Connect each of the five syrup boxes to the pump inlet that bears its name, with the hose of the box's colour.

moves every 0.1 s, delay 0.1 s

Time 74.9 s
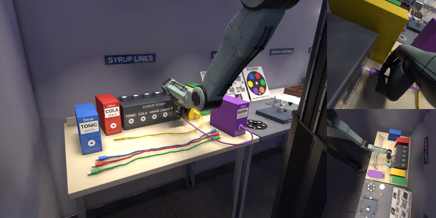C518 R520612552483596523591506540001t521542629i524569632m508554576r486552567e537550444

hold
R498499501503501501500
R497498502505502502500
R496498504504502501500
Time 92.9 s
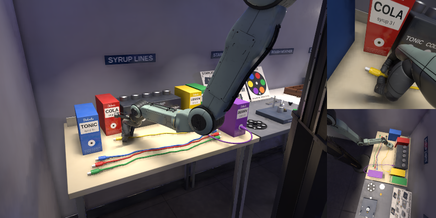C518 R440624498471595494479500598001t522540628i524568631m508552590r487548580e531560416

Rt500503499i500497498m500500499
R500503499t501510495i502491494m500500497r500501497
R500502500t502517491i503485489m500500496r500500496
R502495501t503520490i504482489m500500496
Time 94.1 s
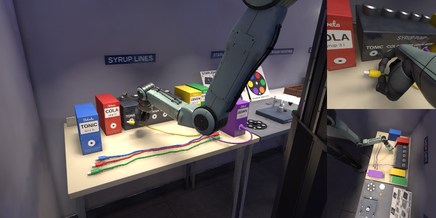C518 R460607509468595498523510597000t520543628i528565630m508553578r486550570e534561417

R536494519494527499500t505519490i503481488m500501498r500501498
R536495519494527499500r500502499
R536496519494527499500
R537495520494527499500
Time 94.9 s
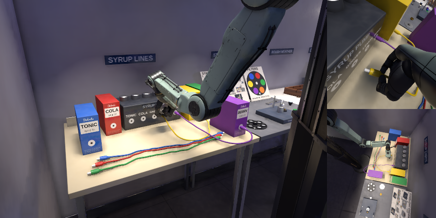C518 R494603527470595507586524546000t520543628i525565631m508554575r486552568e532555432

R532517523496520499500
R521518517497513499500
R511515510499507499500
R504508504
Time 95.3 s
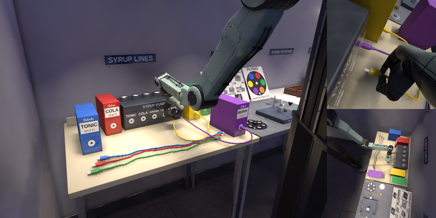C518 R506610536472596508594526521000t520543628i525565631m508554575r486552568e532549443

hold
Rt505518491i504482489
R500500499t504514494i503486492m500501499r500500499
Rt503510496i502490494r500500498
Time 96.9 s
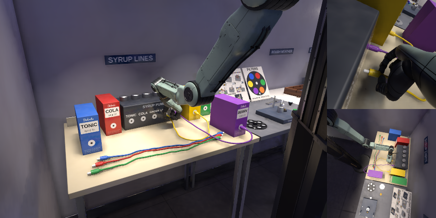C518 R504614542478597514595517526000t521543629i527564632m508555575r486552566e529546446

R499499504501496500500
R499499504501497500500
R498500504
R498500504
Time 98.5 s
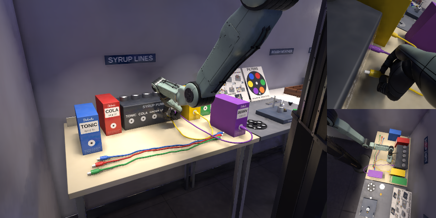C518 R504614542478597514594517530000t518544628i525564631m508555576r486552567e530546446

Rt505510496i502489494m500500498
Rt505509496m500500499
hold
Rm500500501
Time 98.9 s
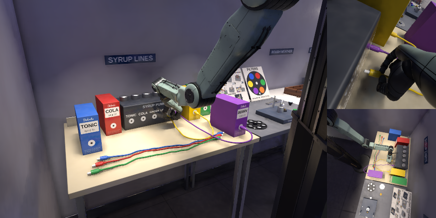C518 R504614542478597514594517530000t519543628i527565632m508555574r486552566e530547445

hold
R501499499499501500500
R501500499498506500500
R500500500497510499500
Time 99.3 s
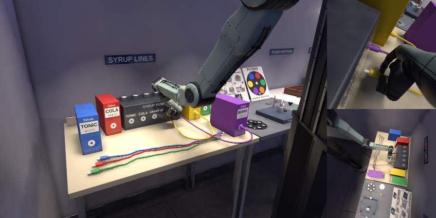C518 R505614542478597513594517528000t520543628i527565632m508555575r486552566e530547445

R500500500498508499500
Rt504512494i501487492r500500501
Rt504514493i501485490
Rt504510495i502489493
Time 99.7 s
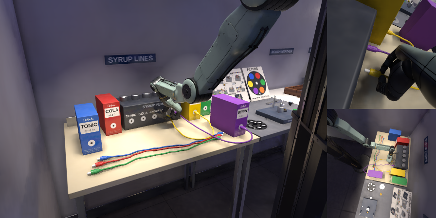C518 R505614542480597513597517519000t520543628i525564632m508555575r486552567e528543449

Rt504510496
hold
hold
hold
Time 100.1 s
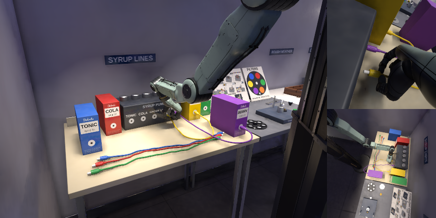C518 R505614542480597513597517519000t520543628i529564632m508555575r486552567e528543449

hold
R499501501498503500500
R497502502497507499500
Rt503511495i498489493
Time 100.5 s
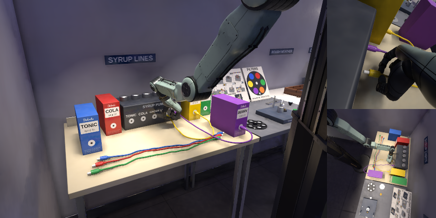C518 R504614542481597512597517515000t520543628i530564632m508555575r486552567e527542450

Rt503513494i498487492
Ri497488492
Rt504510496i497490494
Rt504510496
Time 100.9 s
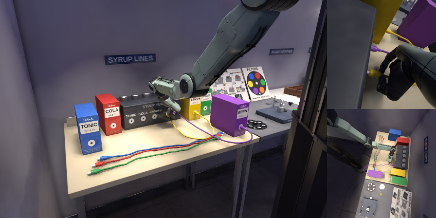C518 R504614542482598512598517513000t519544628i527564632m508555575r486552567e525539453

hold
R500500501501500501500
R500500502502500501500
R499500502
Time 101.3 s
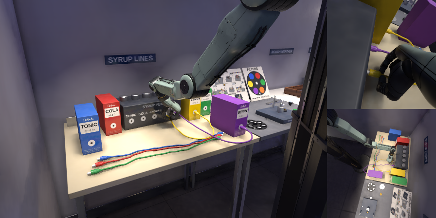C518 R504615543481597513598518513000t519544628i527564632m508555575r486552567e526540452

R498499503
R498499504
R499500504
hold
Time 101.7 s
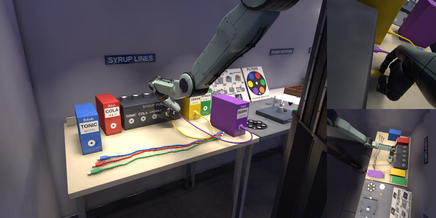C518 R503615544481597513598517513000t519544628i527564632m508555575r486552567e525539453

hold
Rt504511495i500488492
Ri500489493
R499500501501500500500t504510495
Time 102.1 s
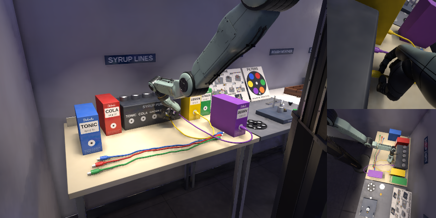C518 R503614544481597513598517513000t520544628i530564632m508555575r486552567e525538454

R498498501504501499500t504512494i499488492
R499496500508502498500t505510496i502489493
R499495501510502498500t506512495i503487492
R498495502510503498500t506514494i503485491
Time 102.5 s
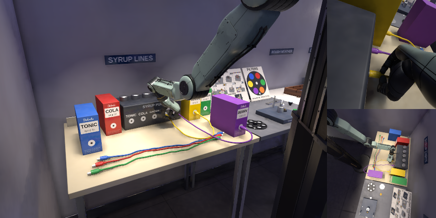C518 R503613545483596522598514513000t518543628i525564632m508555575r486552567e525540451

R498496504506502499500t507517492i504484489
R498498506t507519490i504482488
R497498507t507521488i504481486
R497497507t508521488i504480486
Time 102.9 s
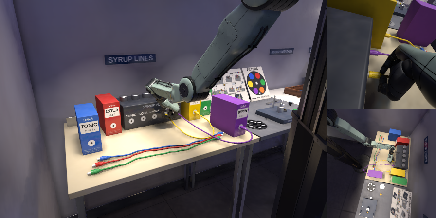C518 R503613546485595528599512512000t516544629i525564632m508555575r486552567e525542449

R495497508
R494497509i504479485
hold
hold
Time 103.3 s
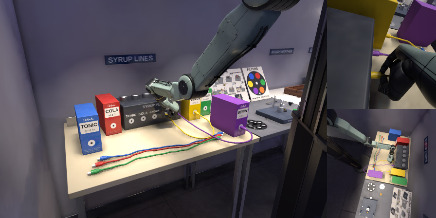C518 R502612547485595528599512511000t515545628i525564632m508555575r486552567e524540451

R498498502
R500498498
R501499497
R501499497
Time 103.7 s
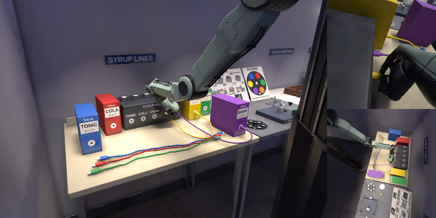C518 R502612547485595529599512511000t516545628i525564632m508555575r486552567e524541450

R501499497
hold
hold
Rt508518490i503483487m500499502r500499501
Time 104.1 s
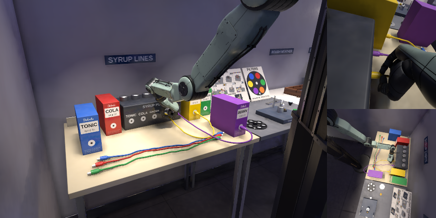C518 R502612547485595529599512511000t517544628i526564632m508555575r486552567e524541450

Rt507507497i501495494m500499506r500498505
Rt505494500i499510498m500500509r500496509
Rt504489502i498515499m500499512r500498508
R501499499501500500500t504488502i497516501r500499507
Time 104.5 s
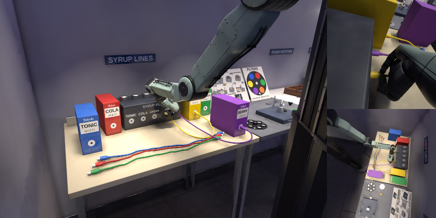C518 R502612547485595529599512512000t519542628i525568629m508554583r487549574e524541450

Rt503490502i498509501r500500504
Rt501497499i499502500
Rt500501498i500499500
hold
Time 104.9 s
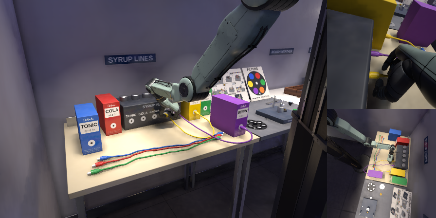C518 R502612547485594529599512512016t522531630i523580630m508553589r487548579e525542449

hold
R501495498t500501500
R502487495
R500480489500498500500
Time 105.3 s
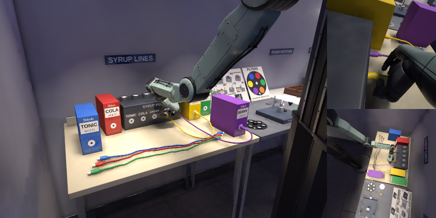C518 R503610546485594529599512512014t522533629i523580630m508553589r487548579e525542448

R495477482500494500500
R492477476500491500500
R484484467501487499500
R474492457501483499500
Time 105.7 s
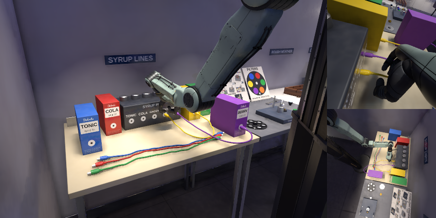C518 R500600537482594528597512522014t522533629i523580630m508553589r487548579e528549440

R469499451501480499500
R468503449501478499500
R468503449502476499500
R469502451502475499500
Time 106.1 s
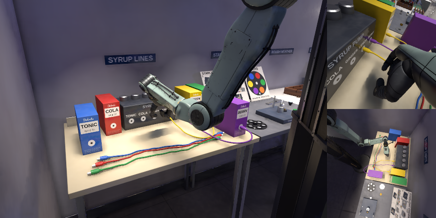C518 R486600515476594523585509551014t522533629i523580630m508553589r487548579e532559422

R470502451501474499500
R471503451501473499500
R470503451501472500500
R469503451501472500500
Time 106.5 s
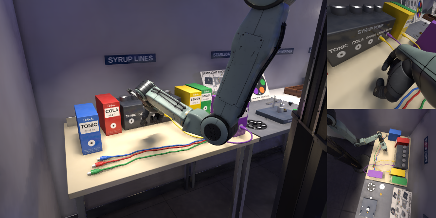C518 R473601493470594515559506581014t522533629i523580630m508553589r487548579e540564407

R468504451501472500500
R468505451501473499500
R467504451501473499500
R466500451501473500500
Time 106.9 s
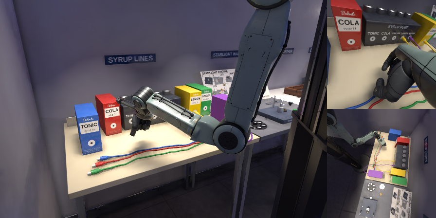C518 R459602471468595504521503598014t522533629i523580630m508553589r487548579e548566398

R467500451500475500500
R468502452500476500500
R469505453501477500500
R469508453501478500500
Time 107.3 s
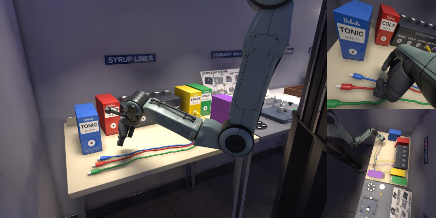C518 R445603449470595494484501599014t522533629i523580630m508553589r487548579e550567394

R472516457500481500500
R476524464500485500500
R483524475499490500500
R490519485499495500500
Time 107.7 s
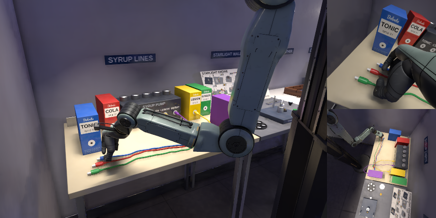C518 R434610431474596489459500591014t522533629i523580630m508553589r487548579e549567393

R496511493
R499503498500499501500
hold
R500500500
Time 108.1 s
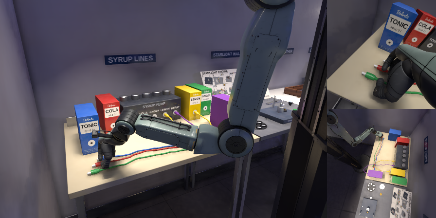C518 R432614429474596487456500590014t522533629i523580630m508553589r487548579e548567393

R500501500i500499500
R498508499t500504500i500496500
R496517498i500495500
R495520498499499500500t500504500i501495500
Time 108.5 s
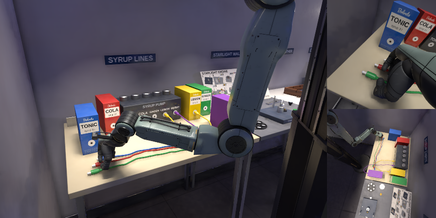C518 R432617428474596487456500590011t522535629i523577631m508553589r487548579e548567393

R496519498i501495500
R498515499t500502500i501495500
R500510499i500495500
R501505499t500502500i500495500
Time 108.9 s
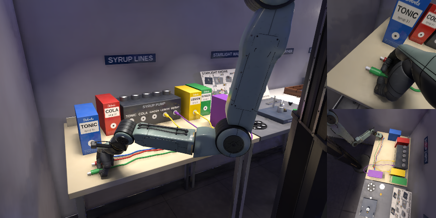C518 R430624428474595486455501589004t522539628i524571631m508553589r487548579e547566394

Ri500495500
R501505500500500500500t500503501i501495501
Rt500504499i501496498m500500499r500500499
Rt501511495i502490494m500500496r500500497
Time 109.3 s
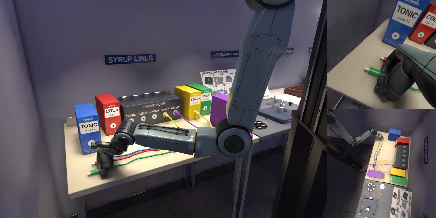C518 R430624428473595486455500589000t523540628i525566631m508553589r487548579e547566393

R501505499t502518490i503484488r500500496
Ri503485490m500500496
R500502500t502518492i503484491m500500496r500500497
R501498502501504499500m500500496r500500497
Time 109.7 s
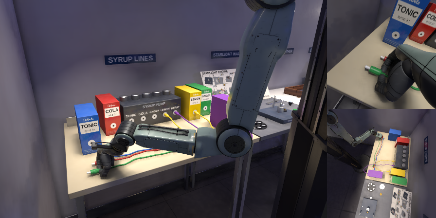C518 R430625427473595486455501589000t523543626i526564628m508553585r487548575e547567393

R503493504501508499500m500500496r500500497
R507488507500515499500m500500496r500501497
R512484512500521498500t502518491i503483490m500500496r500501497
R518483522499522497500t502519490m500500497r500501497
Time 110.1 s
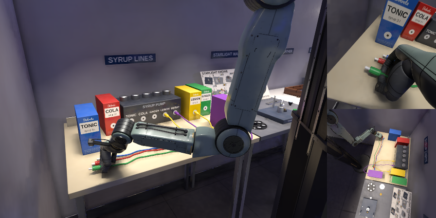C518 R433621430473596491472501596000t523543627i525565630m508553579r487549571e546566393

R524484532497521497500i504482489m500501497r500501497
R527487538497520498500
R529489541497519498500
R529490541496519498500r500502499
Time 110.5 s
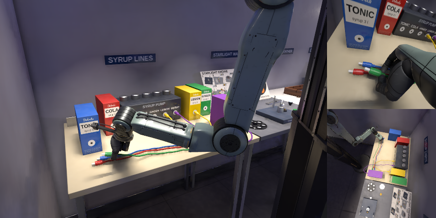C518 R443615445473596496503505600000t521543627i525565630m508554576r486550568e545566394

R528490540496519499500
R529489540496519499500
R530490541496519499500
R528491543497520499500
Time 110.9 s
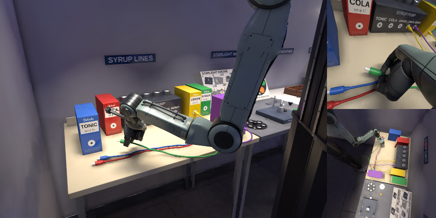C518 R456610462473596497532512594000t521543627i525565630m508554576r486552567e543566398

R526491544497520500500
R525493545497520500500
R524494545498521500500
R522495544498521500500
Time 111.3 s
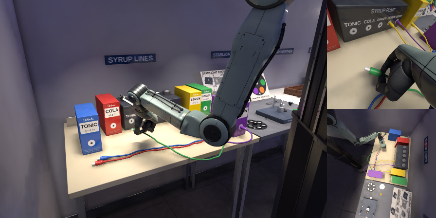C518 R468607482472596500558517579000t521543627i525565630m508554576r486552567e539564405

R522495543498521501500
R522495543498521501500
R522496543497520501500
R521499543496519501500
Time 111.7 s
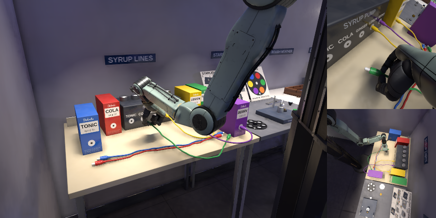C518 R477605502470595505580522556000t521543627i525565630m508554576r486552567e533560416

R521502544496519500500
R519508543497518500500
R517514539497515500500
R513514529498511499500
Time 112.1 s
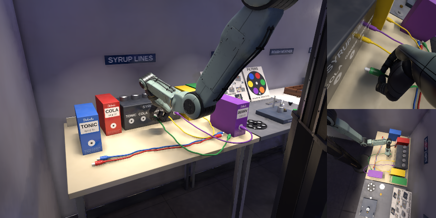C518 R486608521471595507592526530000t521543627i525565630m508554576r486552567e527553433

R509511519500508499500
R504506509
R501502502500501500500
Rt504518491i504482489
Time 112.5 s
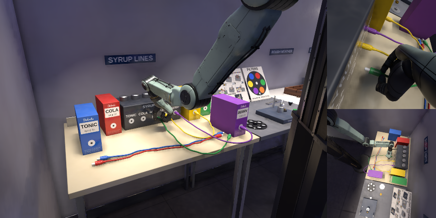C518 R490612529473596509595525520000t521543627i525565630m508554576r486552567e525547442

Rt503514494i503486492m500501499r500500499
Rt502510496i502490495m500501498
Rt502509497i502491496m500500499
hold
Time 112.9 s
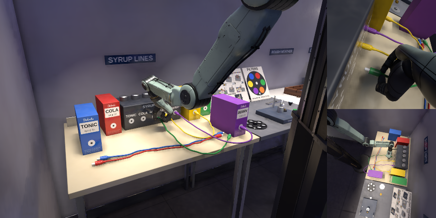C518 R490612529472596509595525520000t521543628i525565630m508555574r486552566e525547442

R499499500m500500501
hold
hold
hold
